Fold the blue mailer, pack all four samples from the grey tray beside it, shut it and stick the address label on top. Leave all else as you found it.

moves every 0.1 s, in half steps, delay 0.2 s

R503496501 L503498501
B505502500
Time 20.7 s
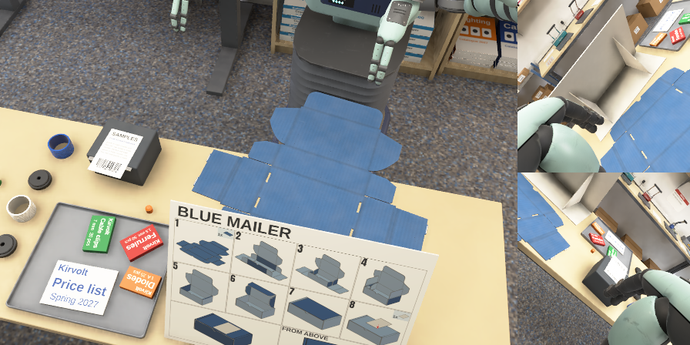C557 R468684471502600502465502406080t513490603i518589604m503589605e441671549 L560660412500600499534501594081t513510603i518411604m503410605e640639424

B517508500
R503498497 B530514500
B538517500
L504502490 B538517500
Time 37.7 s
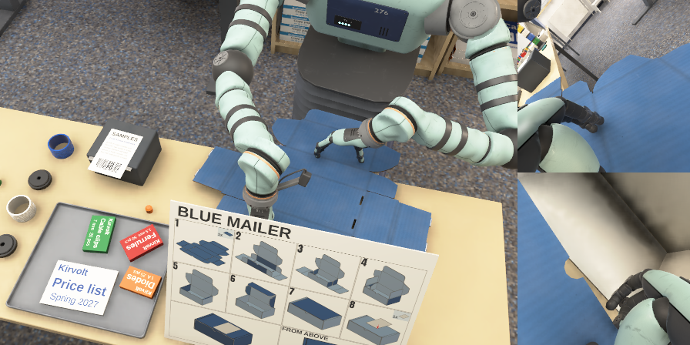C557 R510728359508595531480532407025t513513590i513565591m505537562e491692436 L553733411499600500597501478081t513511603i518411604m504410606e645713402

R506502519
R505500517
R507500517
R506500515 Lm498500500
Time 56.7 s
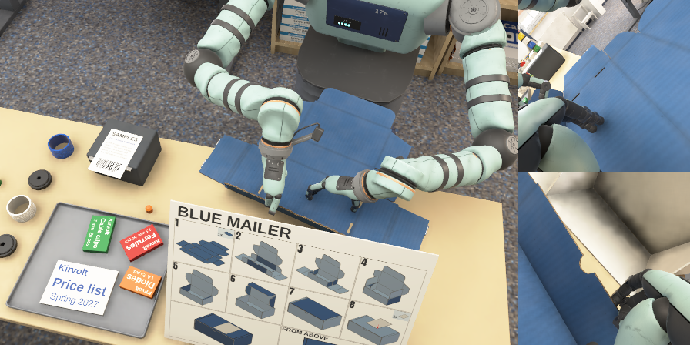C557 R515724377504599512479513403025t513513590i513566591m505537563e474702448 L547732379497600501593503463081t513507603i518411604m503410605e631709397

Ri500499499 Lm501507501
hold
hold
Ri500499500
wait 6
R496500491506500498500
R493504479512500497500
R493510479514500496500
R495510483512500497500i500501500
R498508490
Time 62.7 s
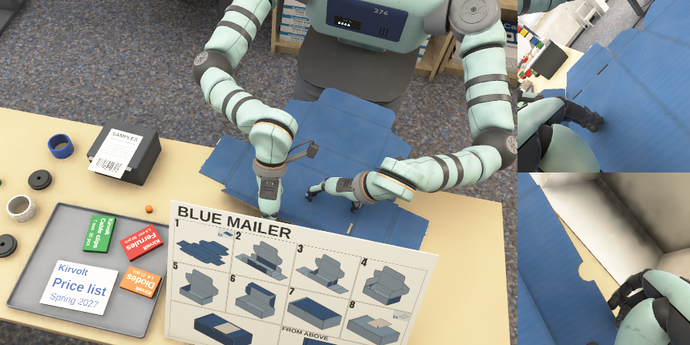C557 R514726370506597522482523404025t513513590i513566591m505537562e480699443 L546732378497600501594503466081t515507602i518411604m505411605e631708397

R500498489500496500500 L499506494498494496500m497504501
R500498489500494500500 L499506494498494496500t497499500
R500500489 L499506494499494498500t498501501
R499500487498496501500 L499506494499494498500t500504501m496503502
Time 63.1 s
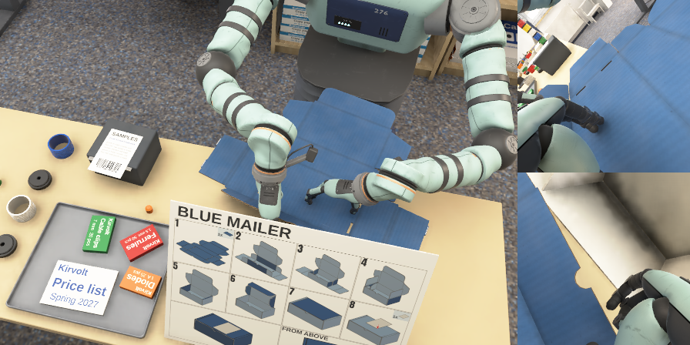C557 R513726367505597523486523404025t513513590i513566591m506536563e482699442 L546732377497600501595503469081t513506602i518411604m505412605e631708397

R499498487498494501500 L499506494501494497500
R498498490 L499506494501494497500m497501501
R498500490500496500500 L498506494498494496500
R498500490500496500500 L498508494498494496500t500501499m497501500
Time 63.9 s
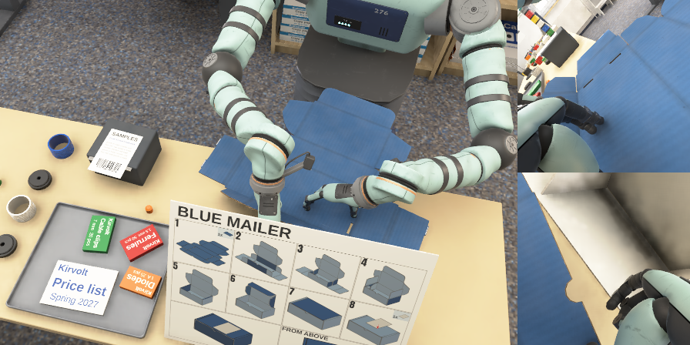C557 R513727362503597523492523403025t513513590i513566591m506536563e486697440 L545732375497600501597503475081t513511603i518411604m502412605e630708397

Lt500497501m499500501
L500506500500498496500t500496501
Lm499500501
R499500503 Lm499500501
R497500503 L501506502498498496500t500498501
Lt499498500
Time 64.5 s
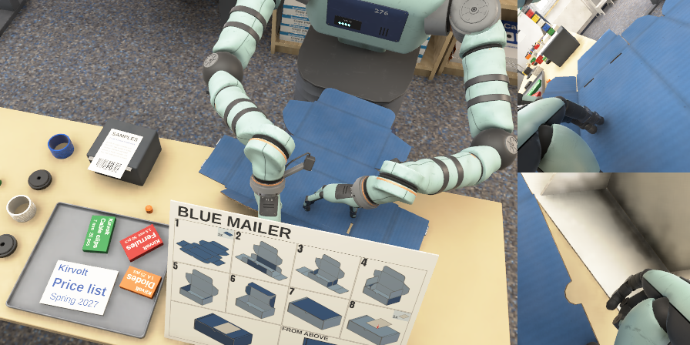C557 R513727362503597523492523403025t513513590i513566591m506536563e486697439 L545732374497600501597503475081t513509603i518411604m503411605e630708397

Rt500500501 Lm499500500
hold
Lt500498500
L498506501
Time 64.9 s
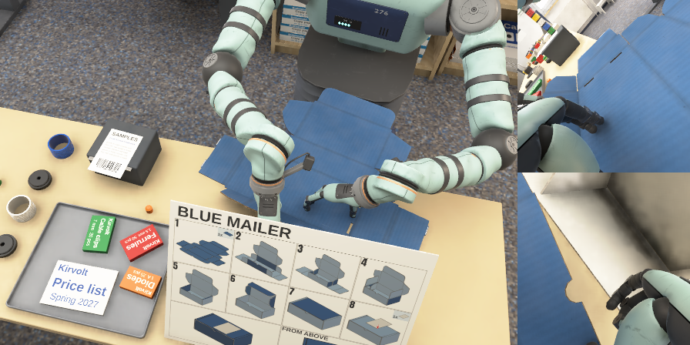C557 R513727362503597523492523403025t513513590i513566591m506536563e486697440 L545732374497600500597503476081t513507603i518411604m503411606e631708397

Lm500500501
Lt500499500
Rt500500499
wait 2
Lm499500500
hold
L501502502t501499500
L500496500
Rt501500500 L498492501
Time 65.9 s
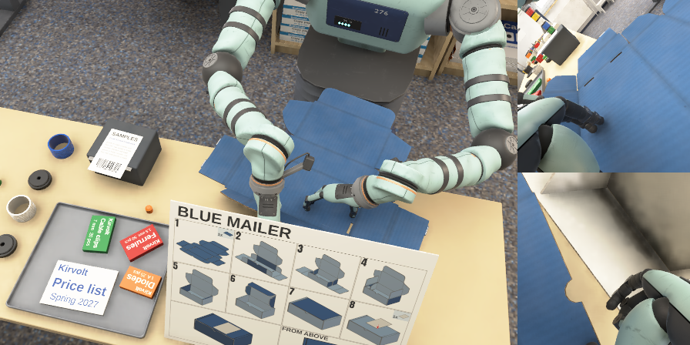C557 R512727362503597523492523403025t513513590i513566591m506536563e486697440 L545732374497600500597503476081t513507603i518411604m504411605e630708397

L500488504499502498500t500503501
L504488509499508498500t499504500
Rt499500500 L512490512500514500500m501500500
L520494517500518500500
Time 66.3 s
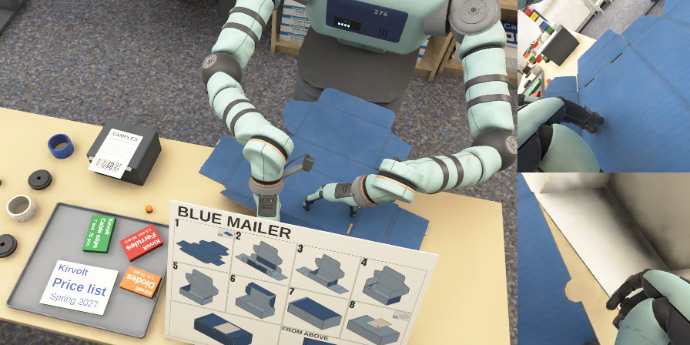C557 R512727362503597523492523403025t514513590i513566591m506536563e486697440 L545731374498600500597502474081t514508604i518411604m503411605e630707397

L530494524499518498500
Rt501500500 L538494527501518497500
L538494527501518497500
Rt500501500 L524496516
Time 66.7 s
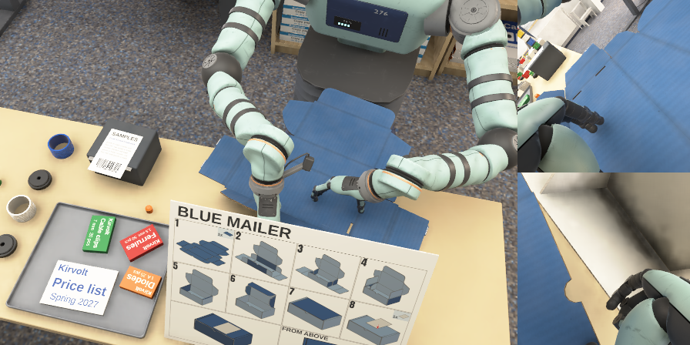C557 R512727362503597523492523403026t513513590i513566591m506536563e486697440 L551729378499600500593501462081t513510603i518411604m504411605e633706397

hold
L500498504
hold
Rt499500500
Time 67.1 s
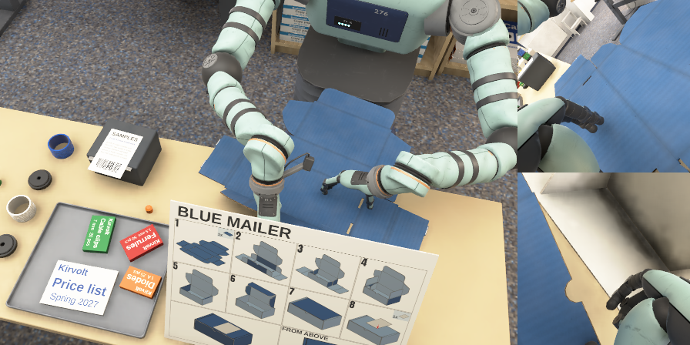C557 R512727362503597523492523403025t514513590i513566591m506536563e486697440 L555729381500600500590500456081t513510603i518411604m504411605e637706397

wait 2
Lt501499501
Lt516491503i501494498m500497500
Lt541466497i502486493m500487497
Lt548441482i504473482m500476492
Lt529426465i504476482m500469485
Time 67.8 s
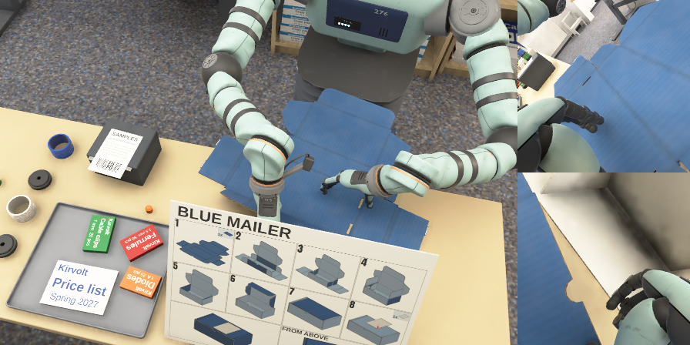C557 R512727362503597523492523403025t513513590i513566591m506536563e486697440 L555729381500600500590500456081t517508604i518410604m504410605e637706397

Rt499500501 Lt494433462m500478487
Lm500489491
Lt487483489i500496495m500494493
Lt494495497
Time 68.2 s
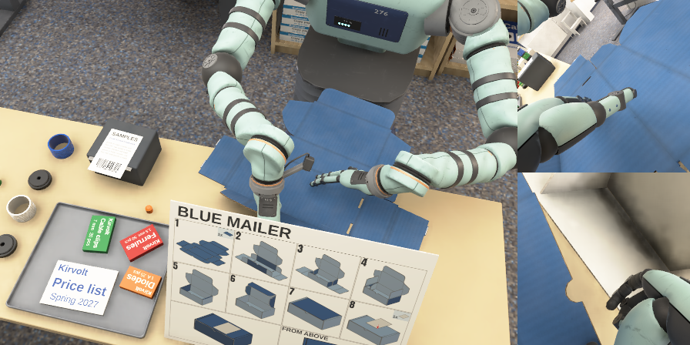C557 R512727362503597523492523403025t513513590i513566591m506536563e486697440 L555729381500600500590500457038t565432574i522385588m504377592e637706397

L501500502t495497499m500497497
L500512511499500507500
Rt500500499 L502522519498500512500t497499500
L503526518499500513500
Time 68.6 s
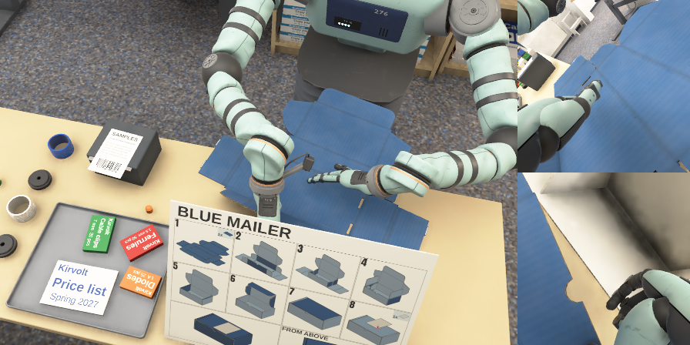C557 R512727362503597523492523403025t513513591i513566591m506536563e486697440 L555730381500600500590500456024t549414563i522384586m504372586e638706397

Rt501500499 L503524516499500513500i501497496
L502518510499500509500t500500499e503532518
L502512504500500504500
L501510502i500497496
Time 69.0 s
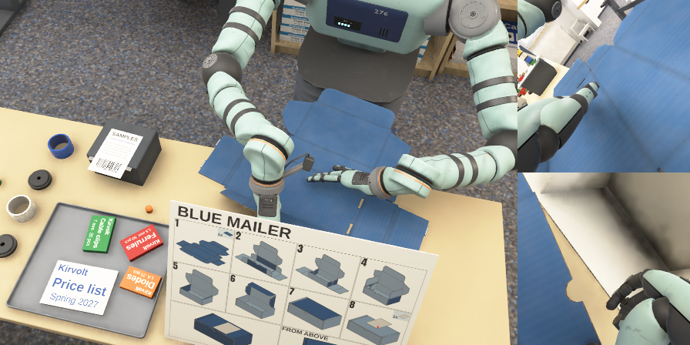C557 R512727362503597523492523403025t513513590i513566591m506536563e486697440 L555735385490600499590509457024t546413563i522383586m504371585e642714401

L501510502t500499500
L501508502t499499500i500497496
L501506502t500499500
Rt501500501 L499504503
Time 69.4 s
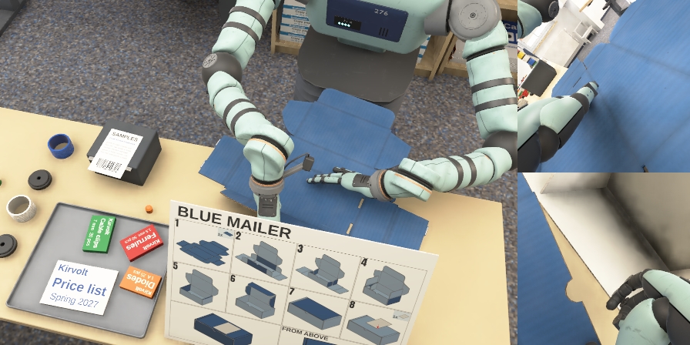C557 R512727362503597523492523403025t514513590i513566591m506536563e486697440 L555738385488599499589511457024t546413562i522382585m504371585e642717403

L499502503i501498497
Rt499500500 Lt498500500i501498497
Rt499500500 Li501498496m500501501
Rt499501500 Lt501500500i501498496
